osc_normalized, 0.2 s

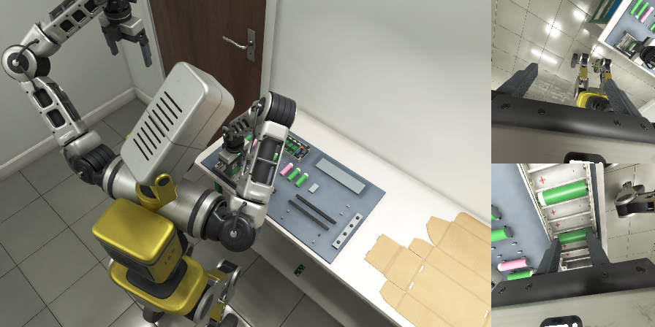R 379 -34 45, 0 0 -100, -96 28 0, 41. L 343 283 448, 0 0 -100, 0 -100 0, 110. Base. Camera -282 -384 1076, 54 25 -80, 44 -90 2

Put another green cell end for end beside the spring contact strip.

[-0.001, -0.001, -0.034, 0.000, 0.000, 0.000, 0.25, 0.000, 0.000, 0.000, 0.000, 0.000, 0.000, -1.00, 0.000, 0.000, 0.000]
